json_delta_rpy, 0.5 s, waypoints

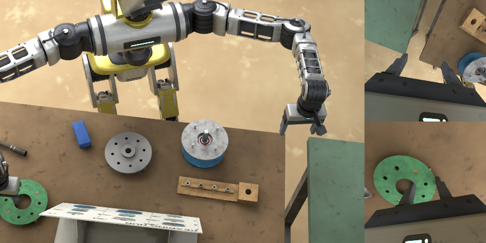R 414 -502 822, -1 0 -100, -36 -93 0, 49. L 486 393 971, 0 0 -100, -19 -98 0, 85. Base. Camera 1249 -288 2466, -50 20 -84, 28 96 6

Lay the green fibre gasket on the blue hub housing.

{"right": {"position": {"x": -17.3, "y": 24.8, "z": 49.3}, "rotation": {"roll": 0.0, "pitch": 0.0, "yaw": -0.1}, "grip": 0.41}, "left": {"rotation": {"roll": -0.1, "pitch": 0.1, "yaw": 0.0}}, "base": {"forward": -0.2, "left": 0.0, "turn_left": 0.0}}
